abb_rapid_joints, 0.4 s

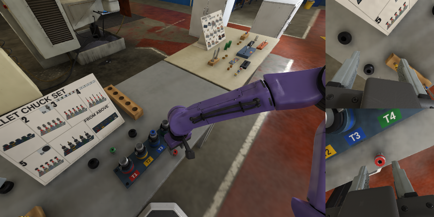R joints 129 20 49 122 -50 -62 66, 372 -58 936, 0 0 -100, 52 -86 0, 45. L joints 127 134 87 129 -17 -164 59, 222 524 1044, 11 -6 -99, -18 -98 4, 73. Torso joints 761. Base. Head 0 49. Camera 128 0 1475, 66 0 -75, 0 -100 0
T_ROB_R: MoveAbsJ [128.9,19.5,49.3,121.6,-49.7,-61.7,66.0], vmax, fine, tool0;
T_ROB_R: g_MoveTo 45.0;
T_ROB_L: MoveAbsJ [126.7,134.3,86.7,128.6,-17.4,-163.6,59.2], vmax, fine, tool0;
T_ROB_L: g_MoveTo 73.0;
Set_torso [761.5];
Set_base [0.0,0.0,0.0];
Set_head [-0.1,48.7];

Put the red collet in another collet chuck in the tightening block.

T_ROB_R: MoveAbsJ [128.8,19.5,49.2,121.6,-49.8,-61.6,66.0], vmax, fine, tool0;
T_ROB_L: MoveAbsJ [130.6,134.1,86.3,110.9,-27.8,-161.5,33.3], vmax, fine, tool0;
T_ROB_L: g_MoveTo 56.0;
Set_base [0.3,0.0,0.0];
